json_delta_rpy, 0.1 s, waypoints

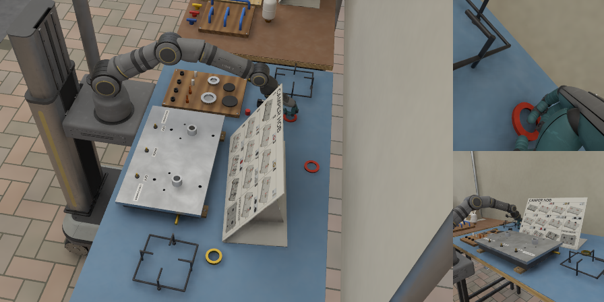R 693 68 -11, 0 0 -100, 100 0 0, 11, tips 14 22 90, 15 55 91, 5 37 62. Base. Camera 657 -1205 1229, -9 65 -76, 99 17 3

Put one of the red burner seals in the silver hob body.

{"arm": {"position": {"x": -0.5, "y": -0.2, "z": -4.5}, "rotation": {"roll": -0.1, "pitch": 0.1, "yaw": 0.0}, "grip": 0.11, "thumb": {"thumb_x": 0.0, "thumb_y": 2.0, "thumb_z": -1.0}, "index": {"index_x": 0.0, "index_y": -2.0, "index_z": -1.0}, "middle": {"middle_x": 0.0, "middle_y": 0.0, "middle_z": -1.0}}, "base": {"forward": 0.8, "left": 0.3, "turn_left": 0.0}}
